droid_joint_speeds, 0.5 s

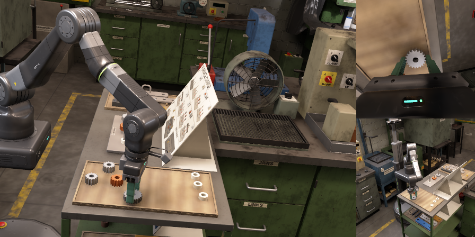R joints 35 53 61 0 65 -23, 535 -409 30, 0 0 -100, -20 -98 0, 54. Torso joints 480. Base. Camera 540 -1416 737, 9 91 -41, 99 -3 13

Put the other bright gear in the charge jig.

[-0.03, -0.14, 0.02, 0.00, 0.12, 0.02, 0.59, 0.000, 0.000, 0.000, 0.000]
